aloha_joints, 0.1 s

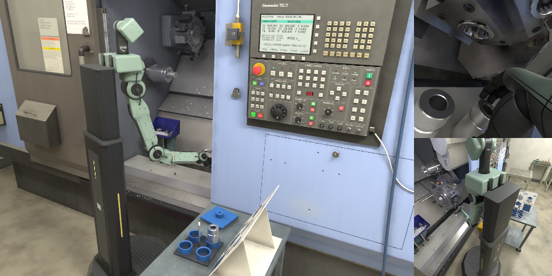R joints 12 9 69 -38 -28 46, 675 -173 682, 29 -18 -94, 80 -49 34, 79, tips 19 8 148, 31 105 150, 8 106 150, -13 49 79. Torso joints 644. Base. Camera -758 -1524 1688, 63 70 -34, 74 -67 2
[0.205, 0.163, 1.199, -0.662, -0.486, 0.799, 0.68, 0.019, 0.008, 0.148, 0.031, 0.105, 0.150, 0.008, 0.106, 0.150, -0.013, 0.049, 0.079, 0.644, 0.000, 0.000, 0.000]

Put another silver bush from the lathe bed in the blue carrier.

[0.206, 0.162, 1.200, -0.658, -0.486, 0.795, 0.65, 0.019, 0.012, 0.148, 0.031, 0.102, 0.150, 0.008, 0.104, 0.150, -0.013, 0.049, 0.079, 0.644, 0.000, 0.000, -0.001]
